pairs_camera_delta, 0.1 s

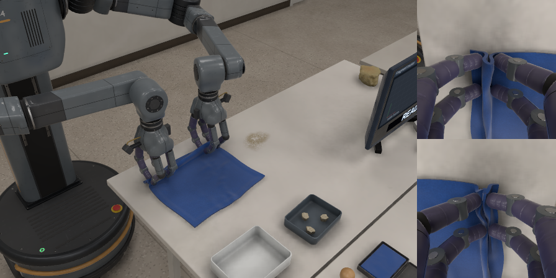R -151 104 1204, 0 79 61, -68 -45 58, 5, tips 22 -15 173, 22 9 172, -22 11 172, -22 -10 172. L -1 17 1317, 0 79 61, 68 45 -58, 12, tips 22 18 175, 22 -14 174, -22 -15 174, -22 15 174. Camera 1579, 0 -79 -61

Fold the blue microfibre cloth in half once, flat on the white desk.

R: position x=+1 y=+2 z=+0 rotation rx=+0.0 ry=-0.1 rz=+0.1 grip=-5 thumb thumb_x=+0 thumb_y=+18 thumb_z=-8 index index_x=+0 index_y=-23 index_z=-12 middle middle_x=+0 middle_y=-25 middle_z=-13 ring ring_x=+0 ring_y=+24 ring_z=-12 | L: position x=+0 y=+2 z=+1 rotation rx=+0.0 ry=+0.0 rz=+0.1 grip=-12 thumb thumb_x=+0 thumb_y=-26 thumb_z=-13 index index_x=+0 index_y=+37 index_z=-21 middle middle_x=+0 middle_y=+36 middle_z=-20 ring ring_x=+0 ring_y=-37 ring_z=-20
